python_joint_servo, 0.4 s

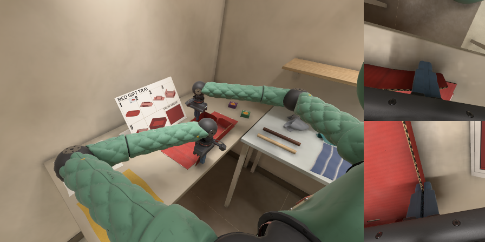R joints 80 34 -87 83 82 -87 -65, 897 -159 51, 0 0 -100, 91 42 0, 2. L joints 77 30 -92 121 -105 89 -64, 579 -19 28, 0 0 -100, -41 91 0, 0. Torso joints 626. Base. Camera 79 349 701, 73 -36 -58, -42 -91 3
right.servo_j([1.403, 0.589, -1.511, 1.450, 1.431, -1.515, -1.142])
right.gripper.move(0.002)
left.servo_j([1.337, 0.524, -1.599, 2.111, -1.827, 1.550, -1.125])
left.gripper.move(0.000)
torso.move(0.626)
base.move(0.000, 0.000, 0.000)

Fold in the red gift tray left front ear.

right.servo_j([1.400, 0.589, -1.512, 1.452, 1.428, -1.511, -1.141])
right.gripper.move(0.000)
left.servo_j([1.349, 0.547, -1.587, 2.027, -1.808, 1.536, -1.232])
